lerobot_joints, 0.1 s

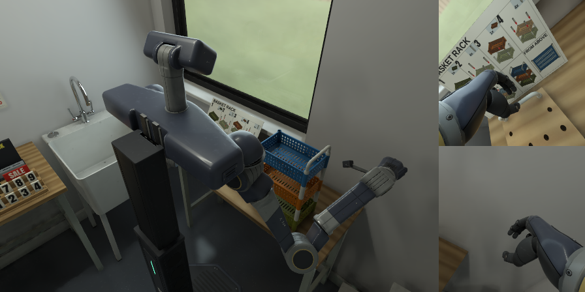R joints 80 48 -46 92 61 -60 -20, 540 -481 426, 48 0 -88, 88 0 48, 40, tips 15 19 124, 24 74 125, 6 74 125, -10 40 66, -21 39 59. L joints 45 24 -18 70 29 -63 -38, 528 397 136, -1 -1 -100, -100 9 1, 26, tips 15 -26 125, 23 -67 125, 6 -67 125, -10 -40 66, -21 -39 60. Torso joints 731. Base. Camera -365 -600 1138, 54 58 -62, 72 -70 -3
{"right_j1.pos": 79.6, "right_j2.pos": 47.7, "right_j3.pos": -46.3, "right_j4.pos": 92.2, "right_j5.pos": 61.5, "right_j6.pos": -59.9, "right_j7.pos": -20.3, "right_grip.pos": 42, "right_thumb_x.pos": 15.0, "right_thumb_y.pos": 19.2, "right_thumb_z.pos": 124.3, "right_index_x.pos": 24.0, "right_index_y.pos": 74.4, "right_index_z.pos": 125.3, "right_middle_x.pos": 6.5, "right_middle_y.pos": 74.4, "right_middle_z.pos": 125.5, "right_ring_x.pos": -10.1, "right_ring_y.pos": 39.9, "right_ring_z.pos": 66.1, "right_little_x.pos": -21.2, "right_little_y.pos": 39.0, "right_little_z.pos": 59.5, "left_j1.pos": 44.7, "left_j2.pos": 24.0, "left_j3.pos": -18.1, "left_j4.pos": 70.0, "left_j5.pos": 29.2, "left_j6.pos": -62.7, "left_j7.pos": -37.6, "left_grip.pos": 27, "left_thumb_x.pos": 14.6, "left_thumb_y.pos": -26.2, "left_thumb_z.pos": 124.6, "left_index_x.pos": 23.5, "left_index_y.pos": -67.3, "left_index_z.pos": 125.3, "left_middle_x.pos": 6.5, "left_middle_y.pos": -67.5, "left_middle_z.pos": 125.2, "left_ring_x.pos": -9.8, "left_ring_y.pos": -40.4, "left_ring_z.pos": 66.0, "left_little_x.pos": -21.0, "left_little_y.pos": -38.9, "left_little_z.pos": 59.9, "t1.pos": 730.8, "forward.pos": 0.0, "left.pos": 0.0, "turn_left.pos": 0.0}

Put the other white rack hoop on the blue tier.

{"right_j1.pos": 79.6, "right_j2.pos": 47.7, "right_j3.pos": -46.3, "right_j4.pos": 92.2, "right_j5.pos": 61.5, "right_j6.pos": -59.9, "right_j7.pos": -20.3, "right_grip.pos": 42, "right_thumb_x.pos": 15.0, "right_thumb_y.pos": 19.0, "right_thumb_z.pos": 124.1, "right_index_x.pos": 24.0, "right_index_y.pos": 74.5, "right_index_z.pos": 125.3, "right_middle_x.pos": 6.5, "right_middle_y.pos": 74.8, "right_middle_z.pos": 125.5, "right_ring_x.pos": -10.2, "right_ring_y.pos": 40.0, "right_ring_z.pos": 65.7, "right_little_x.pos": -21.1, "right_little_y.pos": 39.0, "right_little_z.pos": 59.0, "left_j1.pos": 45.4, "left_j2.pos": 25.3, "left_j3.pos": -16.5, "left_j4.pos": 62.0, "left_j5.pos": 29.7, "left_j6.pos": -55.8, "left_j7.pos": -39.2, "left_grip.pos": 27, "left_thumb_x.pos": 14.8, "left_thumb_y.pos": -26.1, "left_thumb_z.pos": 124.6, "left_index_x.pos": 23.4, "left_index_y.pos": -66.8, "left_index_z.pos": 125.3, "left_middle_x.pos": 6.5, "left_middle_y.pos": -67.0, "left_middle_z.pos": 125.2, "left_ring_x.pos": -9.8, "left_ring_y.pos": -40.5, "left_ring_z.pos": 66.1, "left_little_x.pos": -20.8, "left_little_y.pos": -38.9, "left_little_z.pos": 59.9, "t1.pos": 730.8, "forward.pos": 0.0, "left.pos": -0.1, "turn_left.pos": 0.0}
